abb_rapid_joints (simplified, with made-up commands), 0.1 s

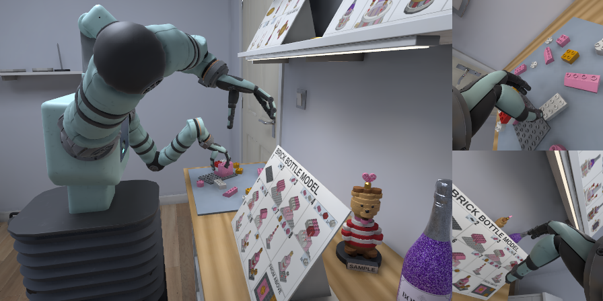R joints 121 87 -81 135 -148 123 -141, 413 -266 383, 16 -27 -95, 93 -27 23, 81, tips 13 -10 103, 18 89 104, 3 89 105. L joints 21 27 -15 131 61 -139 97, 427 221 94, 0 0 -100, -97 -26 0, 46, tips 13 -10 104, 17 -69 105, 3 -68 105. Torso joints 273. Base. Camera 228 -883 504, 19 94 -29, 98 -20 -2
T_ROB_R: MoveAbsJ [121.2,86.6,-81.0,135.0,-148.0,123.2,-140.7], v10, fine, tool0;
T_ROB_R: g_MoveTo 80.6;
T_ROB_R: Set_thumb [12.7,-10.3,103.3];
T_ROB_R: Set_index [17.8,89.0,104.3];
T_ROB_R: Set_middle [3.4,89.5,105.3];
T_ROB_L: MoveAbsJ [21.4,26.9,-15.3,131.3,61.0,-139.0,96.8], v10, fine, tool0;
T_ROB_L: g_MoveTo 45.7;
T_ROB_L: Set_thumb [12.9,-10.3,104.4];
T_ROB_L: Set_index [17.3,-68.8,105.4];
T_ROB_L: Set_middle [3.2,-68.5,104.9];
Set_torso [273.5];
Set_base [0.0,0.0,0.0];

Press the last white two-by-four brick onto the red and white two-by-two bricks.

T_ROB_R: MoveAbsJ [121.2,86.6,-81.0,134.9,-148.0,123.2,-140.7], v10, fine, tool0;
T_ROB_R: Set_thumb [12.6,-10.2,103.3];
T_ROB_L: MoveAbsJ [19.5,29.8,-19.9,129.9,54.8,-129.3,94.0], v200, fine, tool0;
T_ROB_L: g_MoveTo 45.8;
T_ROB_L: Set_thumb [12.9,-10.0,104.4];
T_ROB_L: Set_index [17.3,-69.0,105.4];
T_ROB_L: Set_middle [3.2,-67.9,104.9];
